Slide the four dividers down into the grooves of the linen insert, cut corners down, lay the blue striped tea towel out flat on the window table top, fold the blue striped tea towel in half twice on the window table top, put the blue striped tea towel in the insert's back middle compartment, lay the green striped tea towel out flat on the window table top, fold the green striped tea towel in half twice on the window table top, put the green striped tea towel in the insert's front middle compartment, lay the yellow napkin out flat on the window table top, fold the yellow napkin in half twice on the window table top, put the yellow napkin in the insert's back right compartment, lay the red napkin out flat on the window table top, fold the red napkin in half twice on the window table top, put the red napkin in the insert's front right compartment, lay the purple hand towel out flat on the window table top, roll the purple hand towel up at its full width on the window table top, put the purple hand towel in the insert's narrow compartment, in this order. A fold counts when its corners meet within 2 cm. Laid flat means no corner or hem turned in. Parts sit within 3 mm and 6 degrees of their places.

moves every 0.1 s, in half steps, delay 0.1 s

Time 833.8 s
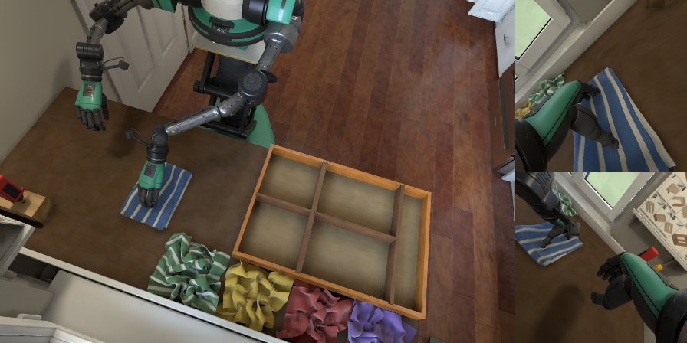C561 R394721415499598482495482402034t515522624i521571625m504571625r488572622l472574609e379704527 L432755371499600499537502593096t516512623i521394624m503391625r488393622l473399604e517689431

L520506533502528499500m501504501
L521506535502528499500
L521506535502528499500m501505501
L521508535502530499500t499501500
L521508537502530499500m501506501
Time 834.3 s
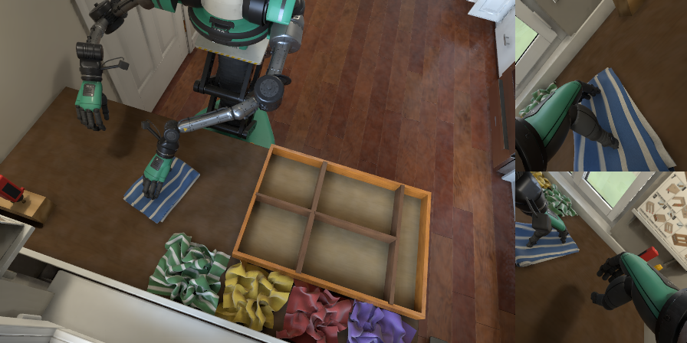C561 R394721415499598482495482402034t515522624i521571625m504571625r488572622l472574609e379704527 L437755380500600498560501580096t516512623i521394624m504392625r488393622l473399604e532691426

L523506538504530499500m500506501
L523506538504530499500
L523508536502530499500
L523508538502530499500
L523508538502530499500m501505501
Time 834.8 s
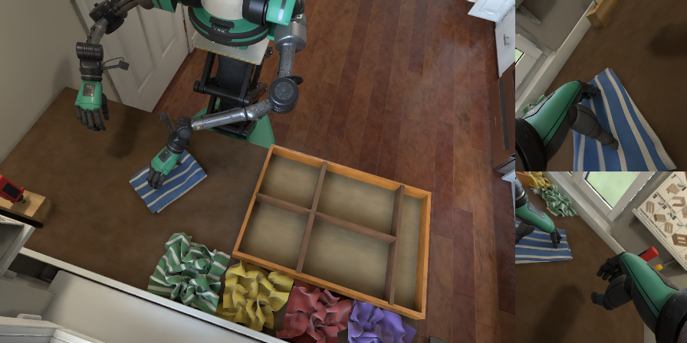C561 R394721415499598482495482402034t515522624i521571625m504571625r488572622l472574609e379704527 L442755389499600499579502562096t515512623i521394624m504393625r488393622l473399604e543691425

L523508538502530499500
L523508536502530499500
L523508536502530499500
L523508538503530497500
L523508538503530497500
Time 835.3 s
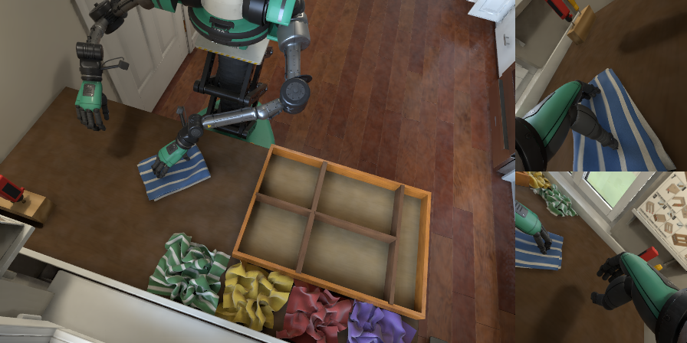C561 R394721415499598482495482402034t515522624i521571625m504571625r488572622l472574609e379704527 L447755397499600499591502542096t515512623i521394624m504394625r488393622l473399604e550691425

L523508538502530499500
L523508538502530499500
L523508538503530497500t501500500m501503501
L523508536503530497500
L523508538503530497500
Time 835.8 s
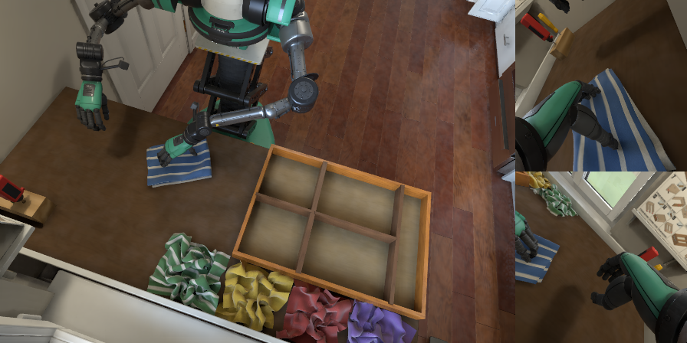C561 R394721415499598482495482402034t515522624i521571625m504571625r488572622l472574609e379704527 L452755406499600499599502517096t515512623i521394624m504394625r488393622l473399604e557690425

L523508538502530499500
L523508538501530498500
L523508536501530496500t501499500
L523508536501530496500m501502501
L523508538503530497500
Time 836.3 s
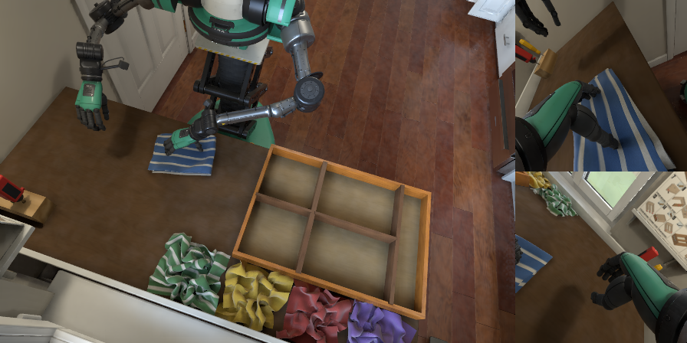C561 R394721415499598482495482402034t515522624i521571625m504571625r488572622l472574609e379704527 L457755414498600499600501491096t515512623i521394624m504394625r488393622l473398604e562690426

L521508535503528497500t501499500
L518508530501524496500
L516508525501520496500t501499501
L513506518501514496500t501498501
L509506511501508496500m502503501
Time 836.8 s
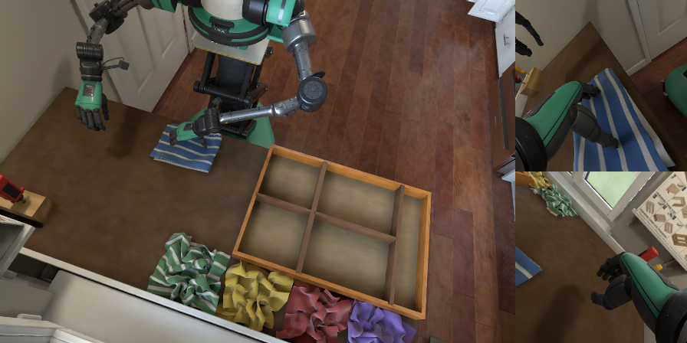C561 R394721415499598482495482402034t515522624i521571625m504571625r488572622l472574609e379704527 L461755422498600500596502471096t515511623i521394624m504393625r488393622l473398604e564690427

hold
hold
L503508503501502498500t500499500
hold
hold
Lt501499500
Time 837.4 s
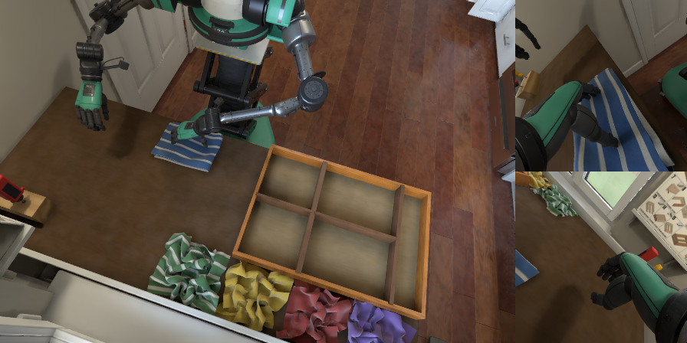C561 R394721415499598482495482402034t515522624i521571625m504571625r488572622l472574609e379704527 L461755423498600500595502469096t515510623i521394624m504394625r488393622l473398603e565690427

Lt501498500
hold
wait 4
Ll499498499
hold
Ll499498499
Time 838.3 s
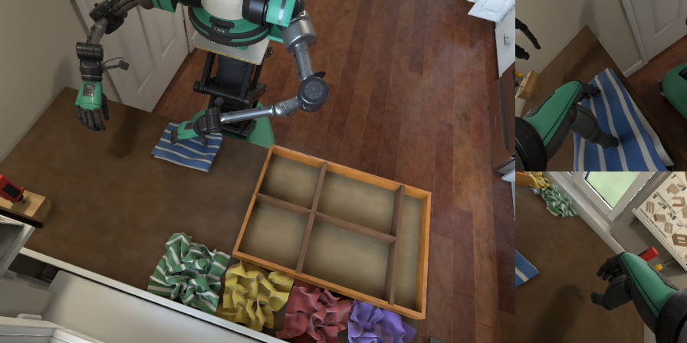C561 R394721415499598482495482402034t515522624i521571625m504571625r488572622l472574609e379704527 L461755423498600500595502469096t516509623i521394624m504394625r488393622l472397603e565690427

Lm501503500
hold
Lt500498500
Lm501503501
hold
Lt500498501
hold
hold
hold
Lt500499500
hold
hold
hold
hold
Lm501503502
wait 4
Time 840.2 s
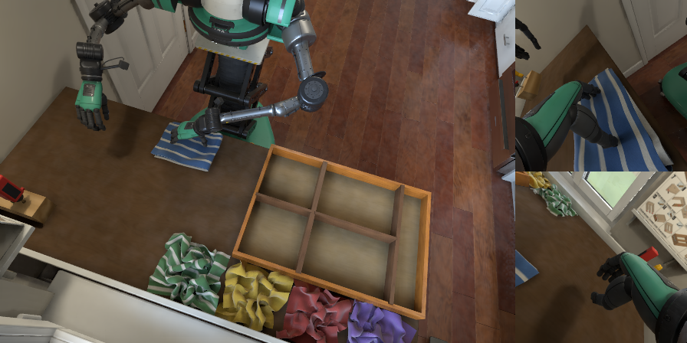C561 R394721415499598482495482402034t515522624i521571625m504571625r488572622l472574609e379704527 L461755423498600500595502469096t516509623i521394624m504394626r488393622l472396602e565690427

Lm500503500
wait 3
L502506501
Lm501502501
L503506503
L506506508
L508506515
L512506524m502503501
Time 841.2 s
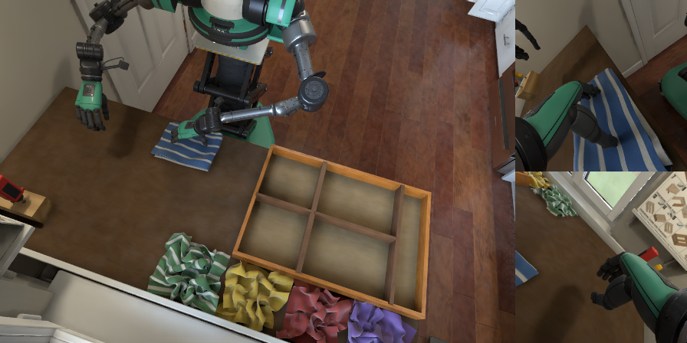C561 R394721415499598482495482402034t515522624i521571625m504571625r488572622l472574609e379704527 L462755423498600500595502469096t515509623i521394624m503393625r488393622l472396602e565690427

L513504529501502496500
L513506529t501499500
L513506529
L515506529t500502500
L513506527t500503500m501502500
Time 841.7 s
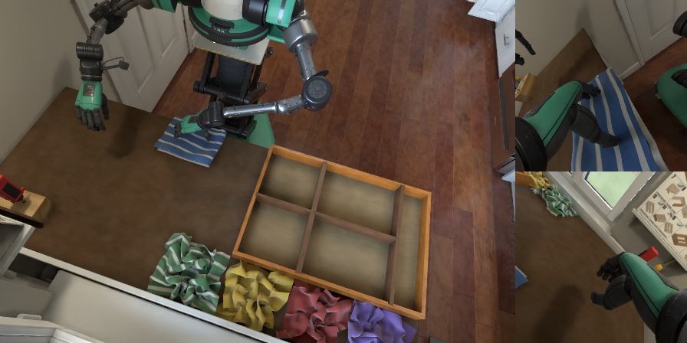C561 R394721415499598482495482402034t515522624i521571625m504571625r488572622l472574609e379704527 L464754430499600500595501468096t515508623i521394624m504394626r488393622l472396602e568690428

L511506520
L509506513t500502500
Lt500502500
hold
L501504502
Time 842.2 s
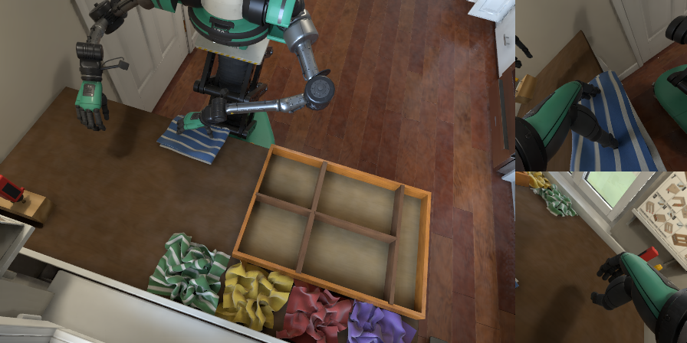C561 R394721415499598482495482402034t515522624i521571625m504571625r488572622l472574609e379704527 L466755433499600500595501468096t515512623i521394624m504394625r488393622l472396602e571690429

hold
R503502503498500499500t500496500i500505500m500505500r500505500l500505500 L501502502t500496501i500505501m500506500r500505500l500503502
R511504512496498501500t500490500i500510500m500511500r500511500l500509500 L504496501t500490501i500510501m500511500r500511500l500508504
R521510521492496500500t500485500i500515500m500515500r500515500l500515500 L504490501t500489501i500513500m500513500r500511500l501509505
R533512530487494501500t500487500i500513500m500513500r500513500l500513499 L502482501499500498500t500490501i500508501m500506501l501505503
R543518537484492499500 L500474500t500488501i500505501m500503500r500506500l500506502
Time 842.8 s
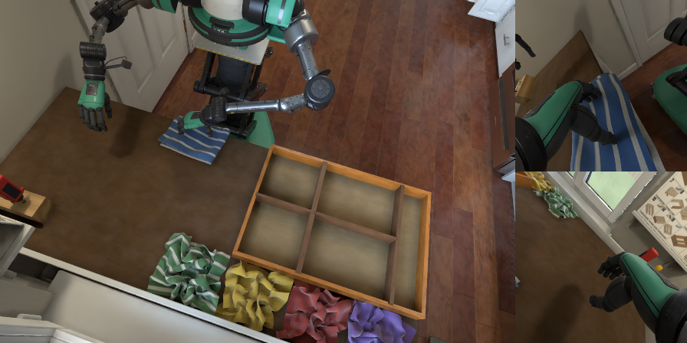C561 R396722417500598479496479402054t515513624i521582626m504582626r488582622l472585610e379704530 L466754434500600500595500468083t515503624i521405625m504404625r488403622l472403606e571690429

R551522541479490500500 L500468500t501477500i500510501m500506500r500507500l500505502
R554524544479490500500l501500500 L502468501t500501499i500499499m500501500r500500499l500502501
R555522547479490500500 L502468501500498500500t500504499i500497499m500501500r500502500l500501501
R554522544480492498500 L506472500501494504500t500509499i500497499m500501500r500501500
R548522536482494499500 L515478498499488510500t500503500r500501500
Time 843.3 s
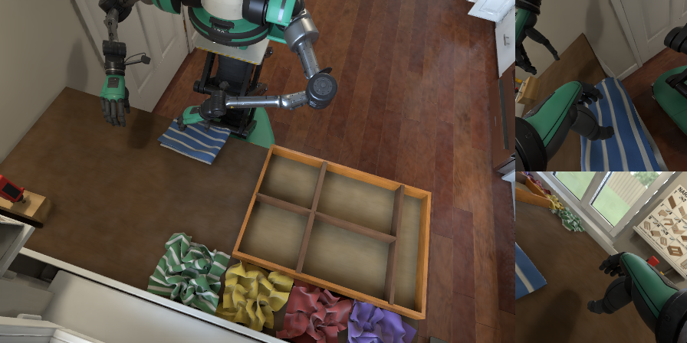C561 R409727427501593462504462407070t515505624i521589626m504589626r488590622l473591608e384706548 L467746434500600500595500468068t515493625i521410626m504409625r488409621l472409608e572687428

R540520528485496500500l499500500 L521486498499482516500l500499500
R533516522488498499500 L521492498498478520500
R531516521490498499500 L521496498498476522500
R530516519490498499500 L523496498498476522500
R531514517490498499500l501500500 L525496501498478522500
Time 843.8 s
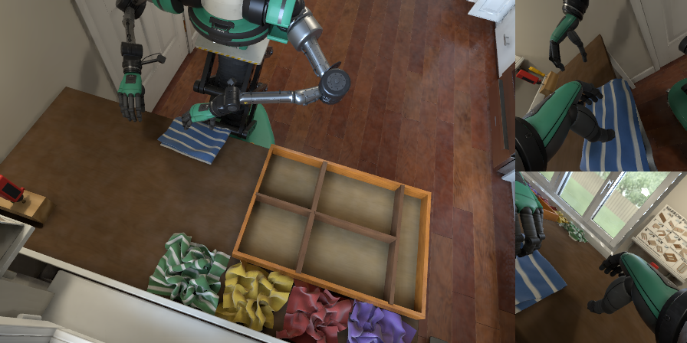C561 R419731434504587450506450414070t515505624i521589626m504589626r488590622l472591608e394711561 L471743433486599498598513484070t515496624i521410625m504410625r488410622l472409609e584687434

R529514516490498497500 L525498499498478522500
R529516516490498499500 L523498498498476522500
R529514516490498499500 L523498498498476522500
R528512518490498499500 L523498500498478522500
R530514519490498499500 L523500500498478522500
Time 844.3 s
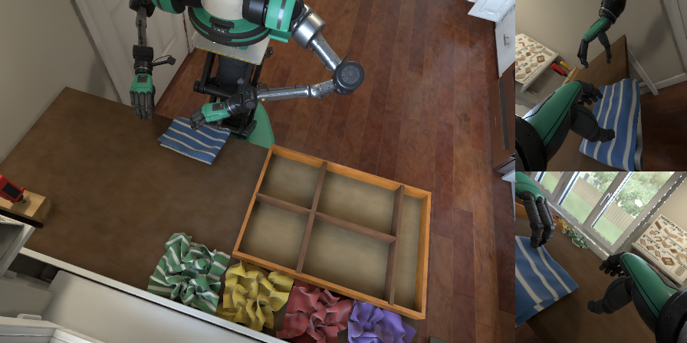C561 R427735439505581442507441419070t515505624i521589626m504589626r488590622l473591608e406714570 L477741432466593490594535506070t515496624i521410625m504410625r488410622l472409609e599688447

R530516519490498497500 L523500500498476522500
R528516518490498499500 L523500500498476522500
R528514518488498499500 L523500500498478522500
R528514518488498499500 L521500500498478522500e523530565
R526514518490498497500 L519500499496478520500e518534569
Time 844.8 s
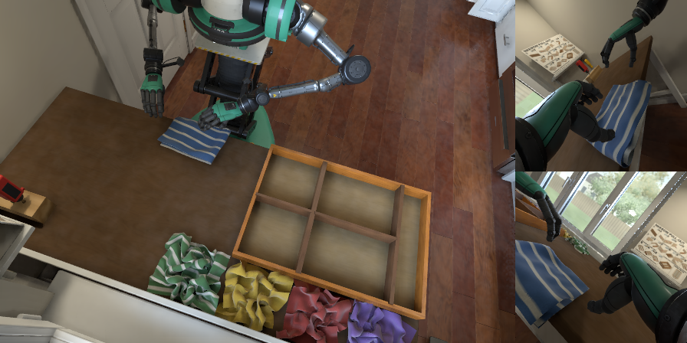C561 R434738443507575435508434425070t515505624i521589626m504589626r488590622l473591608e414714575 L481741432452586482583551522070t515496624i521410625m504410625r488410622l472409609e606692460

R523514515492500498500 L515500498497480518500e511540572
R518510509494500500500 L513500498498484514500e506538568
R514508508 L511504499499488510500
R507502504498498499500 L507502498498492506500
hold
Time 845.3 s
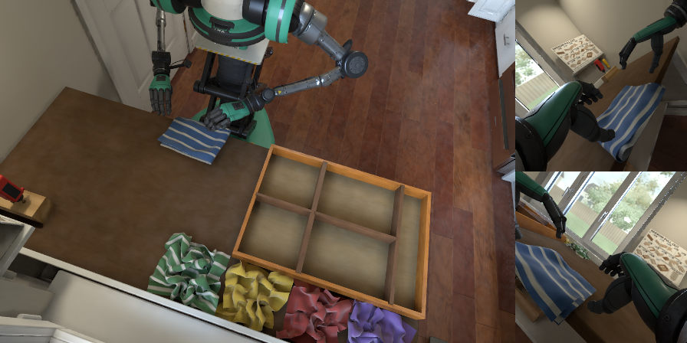C561 R440741446508571430508429430070t515505624i521589626m504589626r488590622l473591608e421714579 L485740431444578472571563533070t515496624i521410625m504410625r488410622l472409609e609701476

L500500500
R500500500
hold
B496500500
B485499500
B472498499
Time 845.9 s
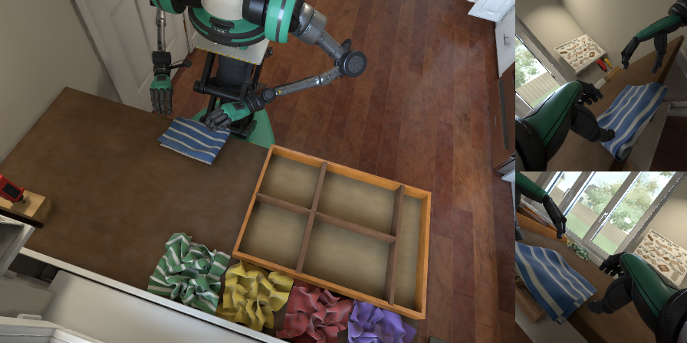C561 R440741446509571430508429430070t515505624i521589626m504589626r488590622l473591608e421713580 L486741431444577471570563534070t515496624i521410625m504410625r488410622l472409609e609702479

B465498499
B470499499
B484500500
hold
hold
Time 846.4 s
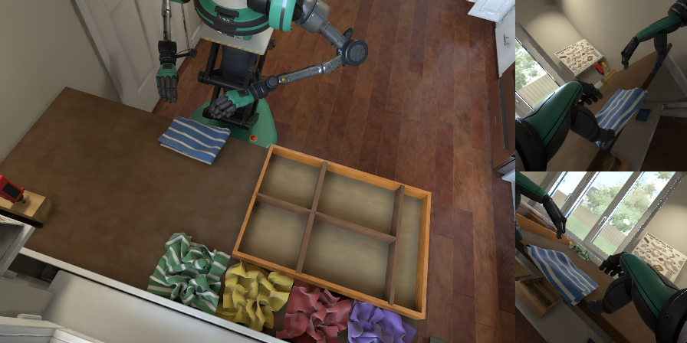C561 R444740461508570429508428431070t515505624i521589626m504589626r488590622l473591608e424713593 L489740446443577470570564533070t515496624i521410625m504411625r488410622l472409609e612702491

R499502496500500500500
hold
hold
hold
R499502498
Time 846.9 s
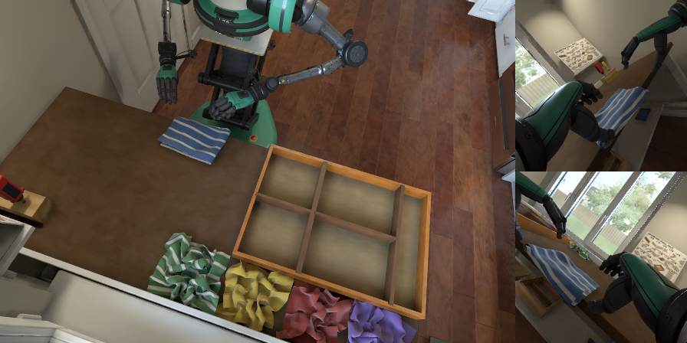C561 R444741460508570429508429430070t515505624i521589626m504589626r488590622l473591608e425713593 L489740445443577471570564533070t515496624i521410625m504410625r488410622l472409609e612702491

hold
hold
hold
R502504501496500499500 L501502502497498503500
R504510501492500500500 L504508501495494509500
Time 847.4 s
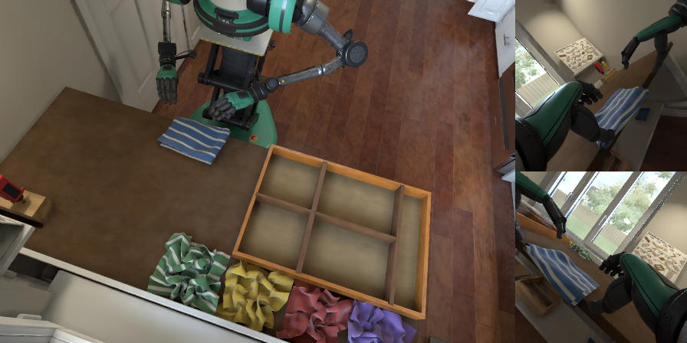C561 R444741459508570429508429430070t515505624i521589626m504589626r488590622l473591608e425713593 L489741444443577471570564533070t515496624i521410625m504410625r488410622l472409609e612703493

R505516504488500499500 L506516502492490512500
R507520506486500498500 L508522502491488516500
R509528507482500497500 L510526503488486520500
R511530505480500498500 L512530503485484523500
R512532503478500498500 L512532503485482523500
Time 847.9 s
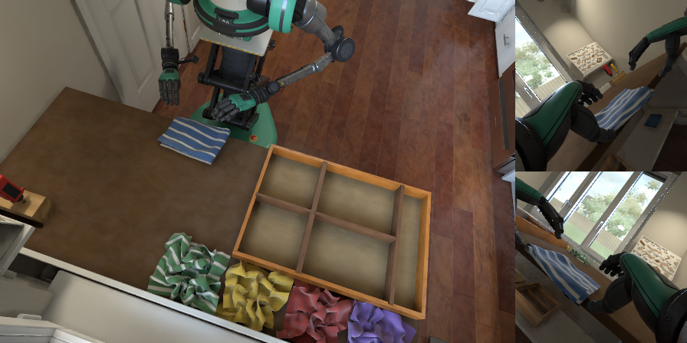C561 R445745460509562422507421438070t515505624i521589626m504589626r488590622l473591608e428714593 L490744444437567461558574534070t515496624i521410625m504410625r488410622l472409609e604714515

R510530503478500498500 L512534501485482523500
R510532501476500497500 L511532499485484523500
R509534496472500496500 L511530499483488524500
R510536494470500496500 L507528498481490524500e429520522
R508534494470500496500 L505528495481490524500e451522498
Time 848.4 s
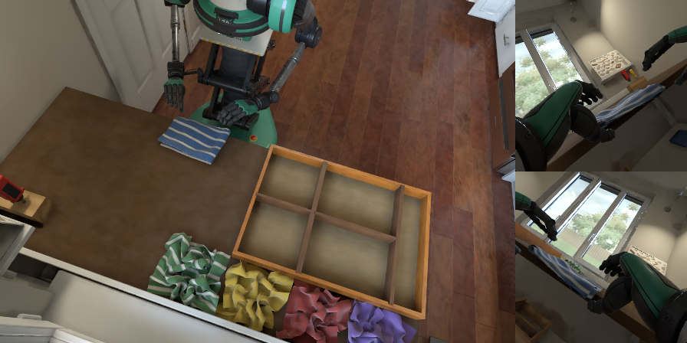C561 R448754460510540409505408460070t515505624i521589626m504589626r488590622l473591608e434722587 L494752444431544442535590528070t515496624i521410625m504411625r488410622l472409609e574724543

R506528493474500497500 L506524493483492522500e469522485
R506522493480500498500 L505520495485494517500e481518478
R505516495486500498500 L503514497488496511500e491512481
R502512499490500499500 L501510498493496509500e496510484
R502508501494500498500
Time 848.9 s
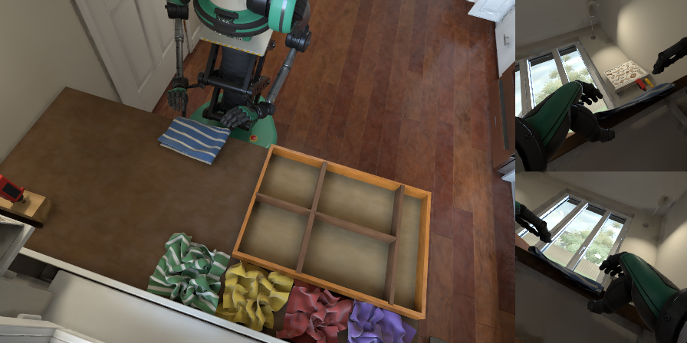C561 R450759458511523403503403478070t515505624i521589626m504589626r488590622l473591608e437727580 L495757443430526434519597517070t515496624i521410625m504411625r488410622l472409609e569728540

hold
R501498498 L500500500
hold
L500500500
R501500496 L497498497
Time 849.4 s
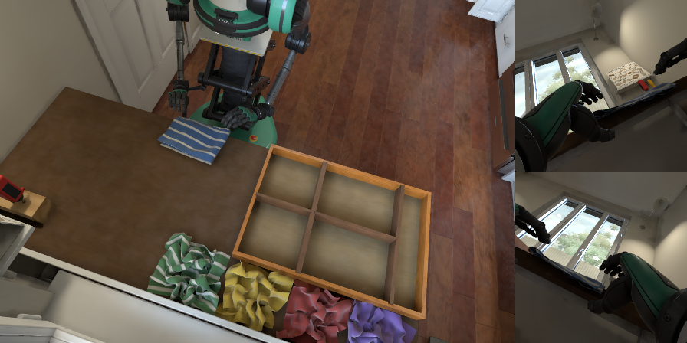C561 R450759458511520403502402480070t515505624i521589626m504589626r488590622l473591608e437728578 L495758443430524433517597516070t515496624i521410625m504411625r488410622l472409609e569729539

R502498492 L493496496e507502490
R501498488 L490496493e508504486
R502496484 L488496490e507504483
R505496481 L482496489e503508482
R507494477 L479496488498500499500e501508482
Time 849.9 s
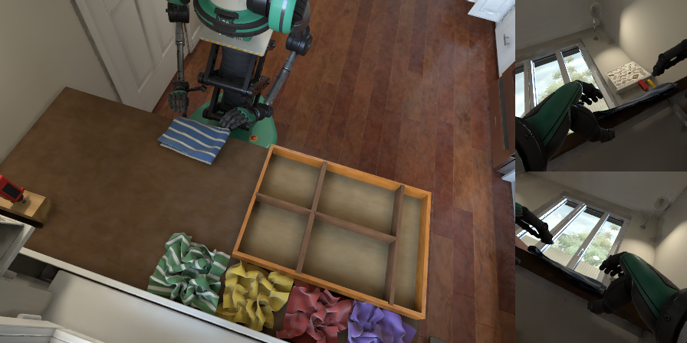C561 R451759456511520403502402480070t515505624i521589626m504589626r488590622l473591608e438729577 L493757441430524433517597516070t515496624i521410625m504411625r488410622l472409609e570729537

R505496474502498501500 L479496488e499510481
R505494474 L481492486e499506483
R506494479 L482490489e502504486
R504490485 L486484492e508502488
R502486492 L493480496e512500493
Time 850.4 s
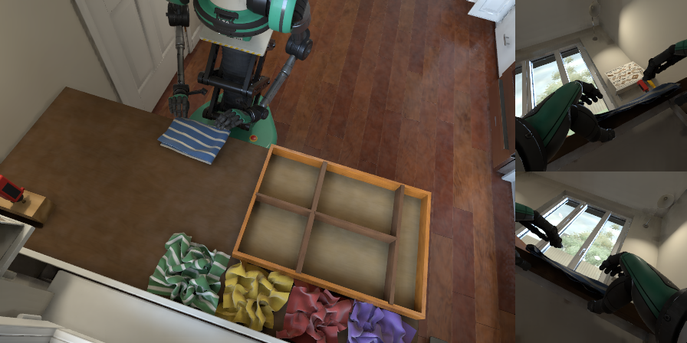C561 R452758450512521403502402480070t515505624i521589626m504589626r488590622l473591608e438731573 L488755438430523433517597516070t515496624i521410625m504411625r488410622l472409609e570731532

R501478496 L497476497e515496498
R500478500 L501476498
R501478502 L500474500
R501478502 L500474500
R501478502 L500474500
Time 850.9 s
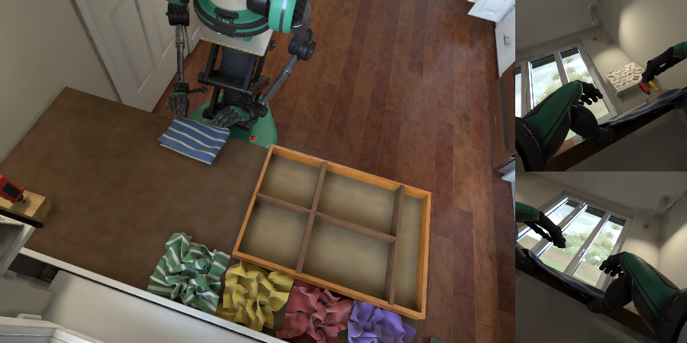C561 R453753449512521403502402479070t515505624i521589626m504589626r488590622l473591608e438730574 L487750437430524433518597516070t515496624i521410625m504411625r488410622l472409609e573730531

R499480502 L499480496
R500484500 L498486493
R499488498 L496494491
R499490498 L498496491
L499498496
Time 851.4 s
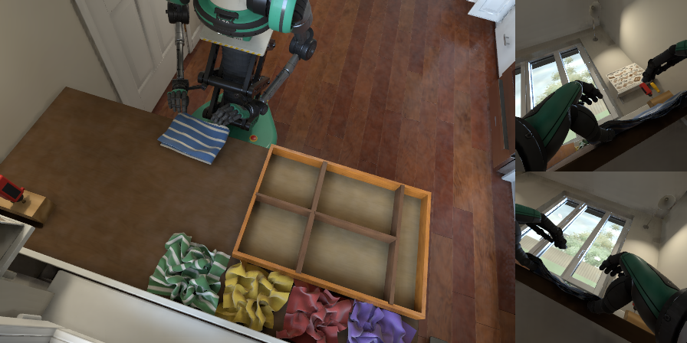C561 R453749449512521403502402479070t515505624i521589626m504589626r488590622l473591608e437729576 L486745436430524433518597516070t515496624i521410625m504411625r488410622l472409609e574730531

hold
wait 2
R500504500t500505500i500496500m500495500r500496500l500493501 L500504500t500495500i500506500m500505500r500505500l500505501
R499508502 L500508500l500505501
R499508502t500505500i500496500m500495500r500496500l500494500 L502508501i500506500m500505500r500505500l500503500
R499508502t500504500i500495500m500495500r500496500l500496500 L502506501t500496500i500506500m500505500r500505500l499498499
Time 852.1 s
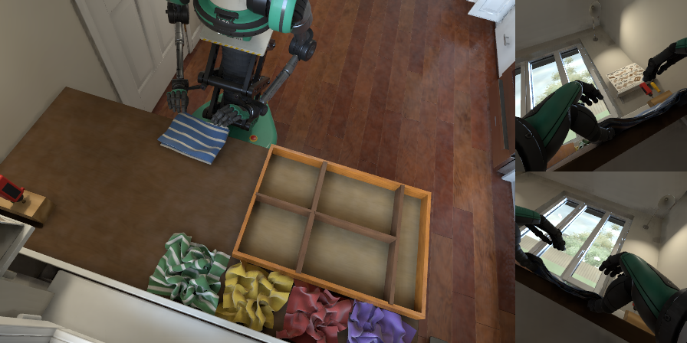C561 R452749449512521403502402479063t515508624i521586626m504586626r488587622l473585609e437730576 L486746435430523433517597516062t515492625i521415625m504414625r488414622l473416611e574731531

R499508502t500504500m500495500r500495500l500496500 L502508501t500496500i500505500m500505500r500505500l499497498
R499508502t500504500i500495500m500495500r500495500l499495500 L502508501501500498500t500496500i500505500m500505500r500505500l499496498
R499508502t500504500i500495500m500495500r500495500 L502510501t500496500i500505500m500505500r500505500l499492498
R499508504t500504500i500495500m500494500r500495500l500496500 L502510501t500496500i500505500m500505500r500505500
R499508504499502502500t500504500i500495500m500494500r500495500l500495500 L500510500t500496500i500505500m500505500r500505500
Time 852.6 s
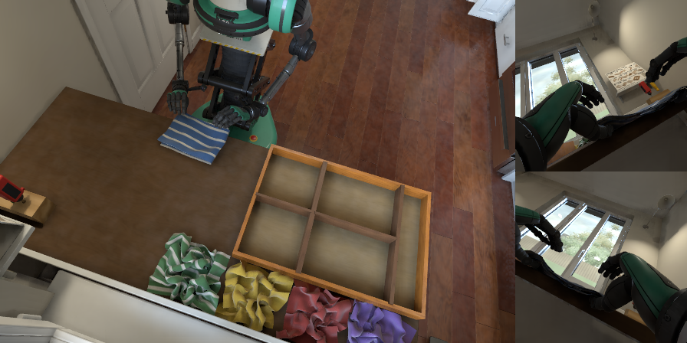C561 R452751449512521403502402479050t515514624i521579626m504578626r488580622l472578609e437730575 L487748436430524433518597516049t515486624i521423625m504422625r488421622l473416611e574731531

R498508501t500504500i500495500m500494500r500495500l500495500 L500510500t500496500i500504500m500505500r500505500
R498508501t500504500i500495500m500494500r500494500l500495500 L500510500t500496500i500504500m500505500r500505500
R498510501t500504500i500494500m500494500r500494500l500495500 L500510500t500497500i500504500m500505500r500505500
R499510502t500505500i500494500m500494500r500494500l500495500 L500510500t499497500i500504500m500505500r500505500
R500508500t500505500i500494500m500494500r500494500l500495500 L502510499t499498500i500504500m500505500r500505500
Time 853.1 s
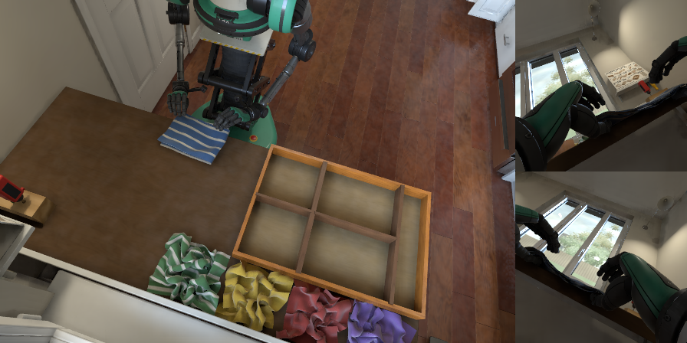C561 R452754450511521403503402480035t515520624i521571626m504568626r488571622l472570609e438730575 L487751436430524433518597516031t516477624i521430625m504430625r488429622l472410609e573731530

R500506500t500505500i500494500m500494500r500494500l500495500 L502510499t500499501i500504500m500505500r500505500
R500508500t500505500i500494500m500494500r500494500l500494500 L501510498t499499501i500504500m500505500r500505500
Rt500505500i500494500m500494500r500494500l501494500 Lt499500501i500504500m500505500r500505500
Rt500505500i500494500m500494500r500494500l501494500 Lt499499501i500504500m500505500r500505500
Rt500505500i500494500m500494500r500494500l500494500 Lt499500501i500505500m500505500r500505500
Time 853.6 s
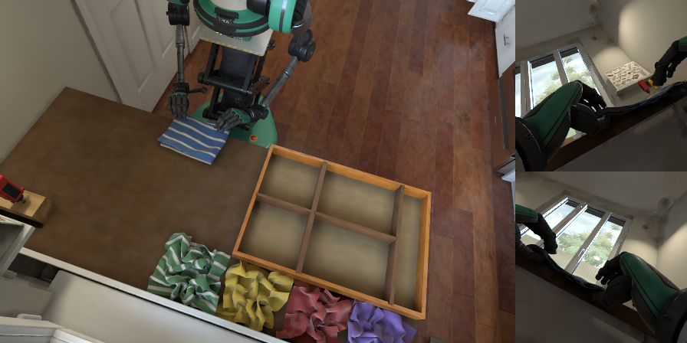C561 R452755450511521403503402480018t515527625i521561626m504559626r488561622l472561609e438730574 L488753436430524433518597516015t516468624i521437625m504438625r488437622l472410609e573731530

Rt500506500i500494500m500494500r500494499l500495500 Lt499499501i500505500m500505500r500505500
Rt500506500i500494500m500494500r500494499l500495500 Lt499498500i500505500m500505500r500505500
R499500502498500499500t500506500i500493499m500494499r500495500l500494500 Lt499497500i500505500m500505500r500505500
Rt500506500i500493499m500495499r500496500l500494500 Lt499496500i500505500m500505500r500505500
Rt500508499i500494498r500495500 Li500505500m500505500r500505500
